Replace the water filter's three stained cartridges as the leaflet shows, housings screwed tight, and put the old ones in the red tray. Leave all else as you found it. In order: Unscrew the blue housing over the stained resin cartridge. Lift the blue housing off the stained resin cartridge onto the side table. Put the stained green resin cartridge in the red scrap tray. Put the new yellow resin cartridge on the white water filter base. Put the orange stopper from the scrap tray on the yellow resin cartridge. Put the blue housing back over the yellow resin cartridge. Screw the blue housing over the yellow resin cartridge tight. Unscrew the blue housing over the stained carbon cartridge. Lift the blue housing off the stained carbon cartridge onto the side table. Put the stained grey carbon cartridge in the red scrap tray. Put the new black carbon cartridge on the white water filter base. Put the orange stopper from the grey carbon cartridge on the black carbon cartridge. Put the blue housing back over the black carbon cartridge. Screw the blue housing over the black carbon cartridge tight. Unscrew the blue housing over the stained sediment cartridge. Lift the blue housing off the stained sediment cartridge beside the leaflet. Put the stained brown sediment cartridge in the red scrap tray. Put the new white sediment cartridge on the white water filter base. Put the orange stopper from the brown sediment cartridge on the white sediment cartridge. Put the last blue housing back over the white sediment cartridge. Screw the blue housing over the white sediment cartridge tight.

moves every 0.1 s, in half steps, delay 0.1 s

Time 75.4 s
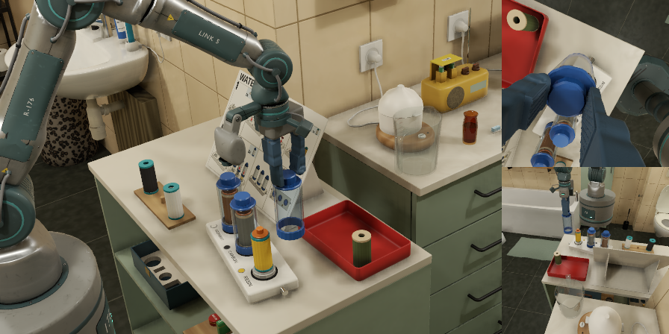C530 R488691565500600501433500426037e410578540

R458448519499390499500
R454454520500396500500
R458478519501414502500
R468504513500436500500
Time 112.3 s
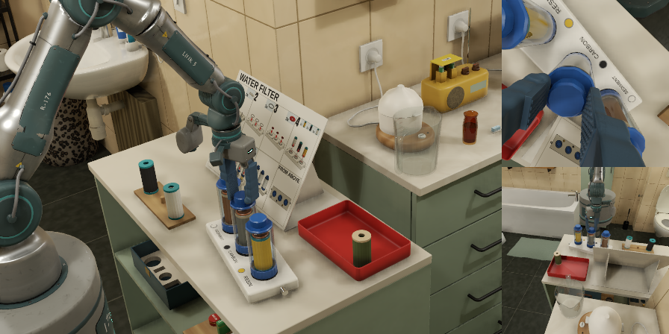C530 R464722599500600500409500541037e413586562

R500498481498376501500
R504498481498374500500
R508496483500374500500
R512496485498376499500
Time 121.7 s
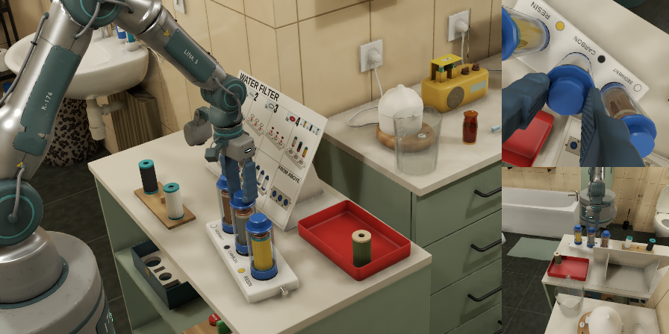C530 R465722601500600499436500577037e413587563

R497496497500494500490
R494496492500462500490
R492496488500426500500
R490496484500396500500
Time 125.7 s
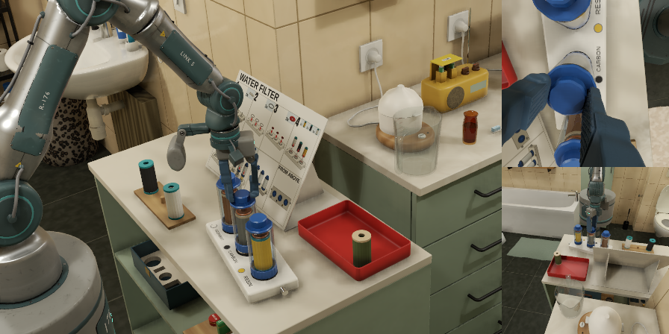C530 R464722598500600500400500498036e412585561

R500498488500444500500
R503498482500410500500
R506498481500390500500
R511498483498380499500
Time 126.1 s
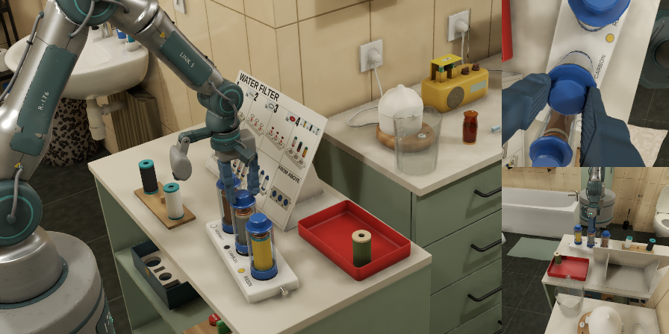C530 R464722595500600501416501446036e413585559

R514498485498376499500
R517498489499376499500
R520498495499376498500
R519496500499388498500
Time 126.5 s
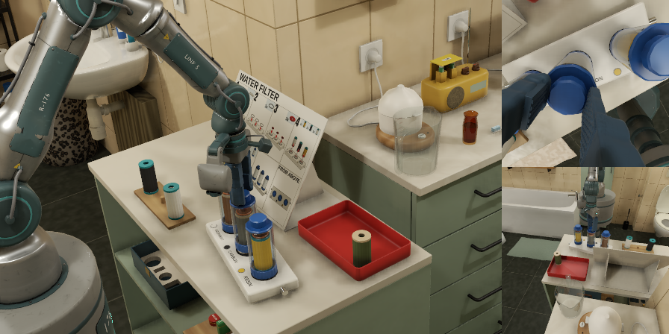C530 R467721593499600501488501401036e415586558

R516496502498408496500
R512492503498440496500
R502486500500472498500
R499484497
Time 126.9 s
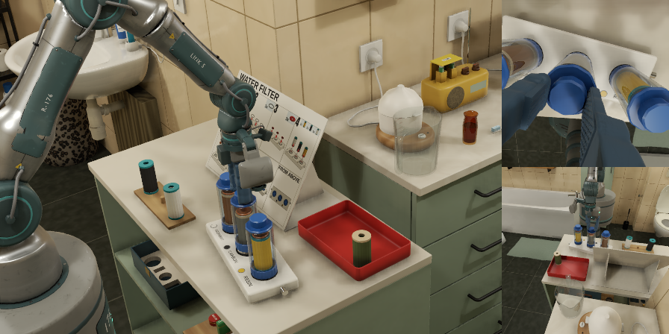C530 R470721594500600500534500406037e415586559

hold
hold
hold
R498472499
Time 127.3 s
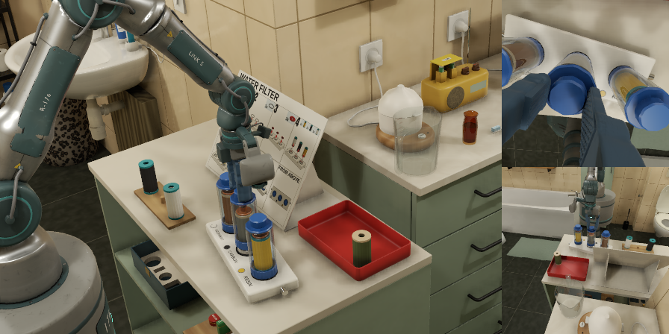C530 R470720594500600500534500406037e415586558

R496446499
R496418499
R494406498
R497398497
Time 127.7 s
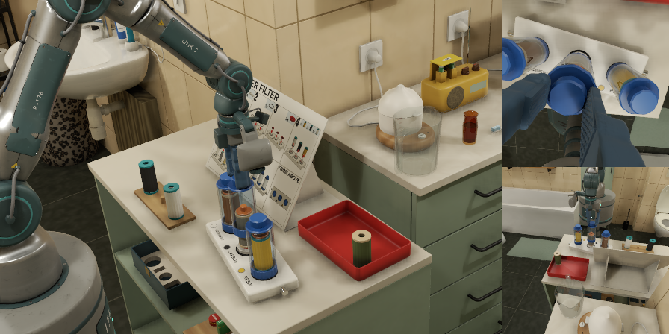C530 R469706594500600500534500406037e408580554

R498400495
R506406496500502500500
R517416500500506500500
R544452503500508500500
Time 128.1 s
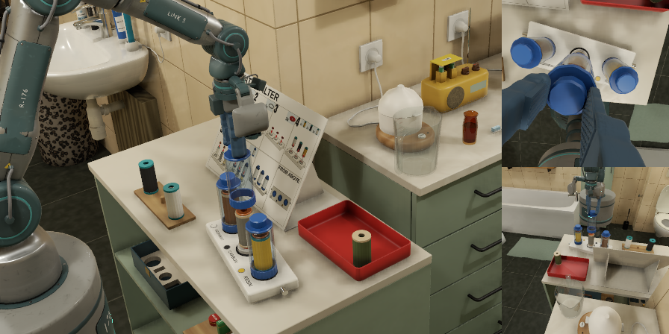C530 R471687594500600500533500405037e401576549

R569494503500510500500
R587538497500514500500
R593560489500516500500
R587572470501518498500
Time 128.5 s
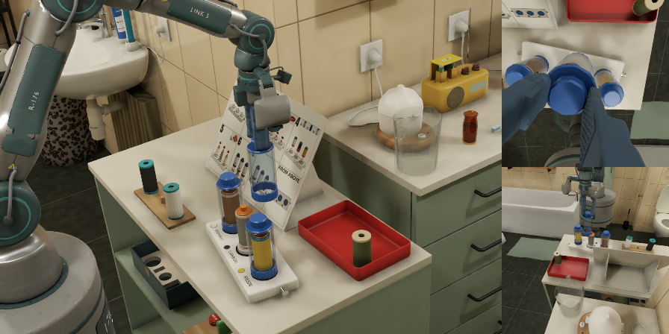C530 R487692594499600500524500403037e413583553

R577574453500518498500
R559574435500520498500
R546574427500518498500
R534582434500518498500
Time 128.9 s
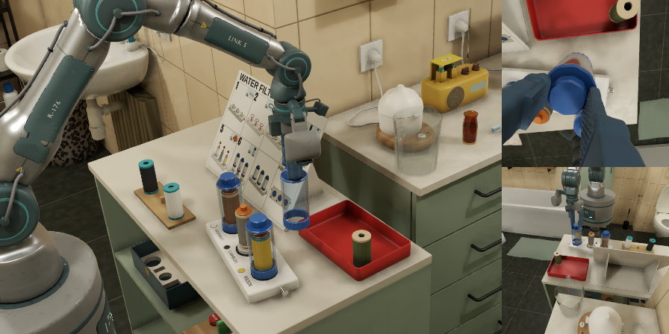C530 R500706584499600500512500401037e424590553

R526590447500516498500
R515588469500512498500
R505570486500508498500
R498538496
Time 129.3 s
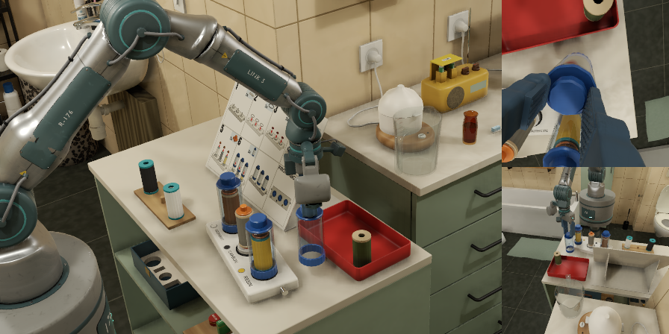C530 R505725575500600500502500400037e435600551

hold
hold
hold
R498510500
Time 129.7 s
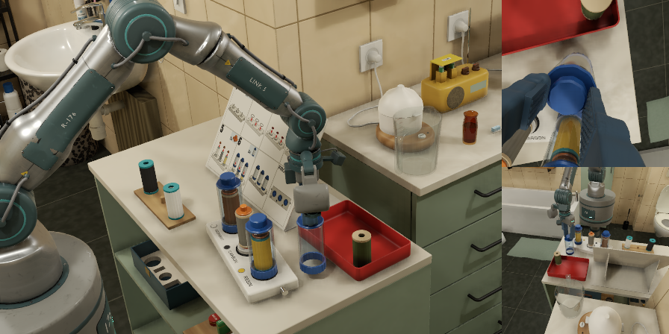C530 R505727575500600500501500400037e436600551

R496522500
R496526500
R496520498
hold
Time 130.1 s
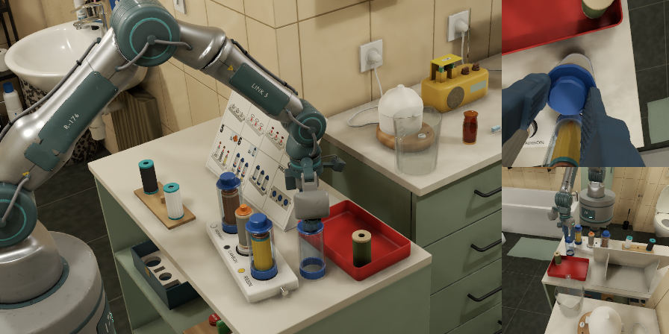C530 R504732575500600500502500400037e438603552

R498500498
hold
hold
R498500498500500500517
hold
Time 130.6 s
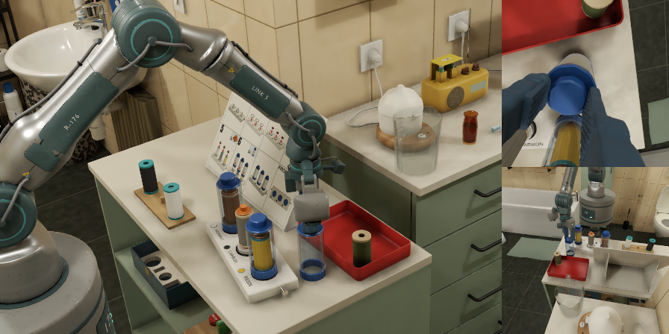C530 R504732575500600500502500400037e438603552

hold
hold
hold
hold
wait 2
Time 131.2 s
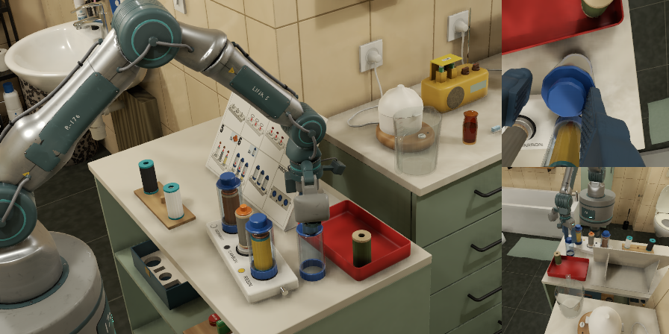C530 R504732575500600500502500400054e438603552

R498472496500500500503
R496444496500504500500
R480422504500512498500
R458422514500520500500
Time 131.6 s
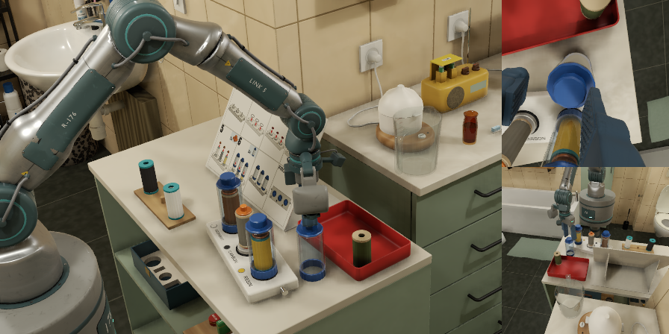C530 R503723575500600500498500400057e433598550

R435440531500526500500
R418464541500528502500
R404484545500530502500
R398492543500532502500
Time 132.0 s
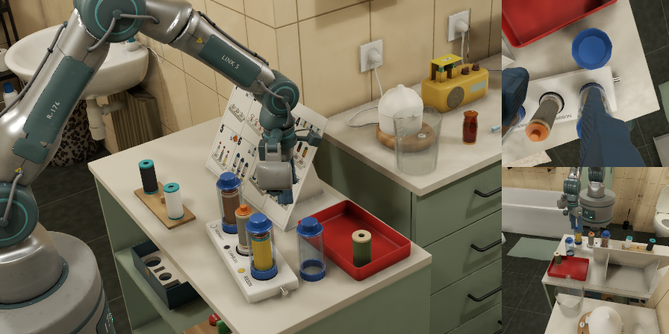C530 R488715583500600500479500402057e422588552

R396502541500532500500
R405510539500528500500
R426520530501520502500
R450524520501514502500
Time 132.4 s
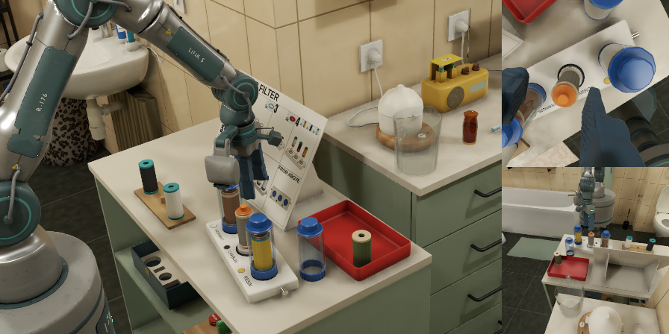C530 R469717591501600500460500408057e413584556

R475516509
R490506502
R496498497
hold
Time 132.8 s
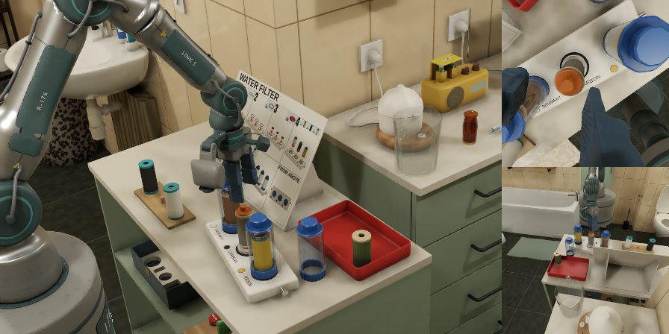C530 R466720592501600500457500410057e412584558

hold
hold
R497518499
R496540502501500502500
R496556500
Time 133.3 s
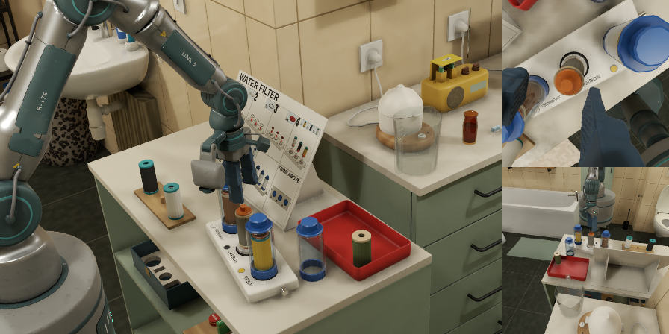C530 R466722592500600500457500410057e415586559

R499556498
R498552496
R497544499
R499532503
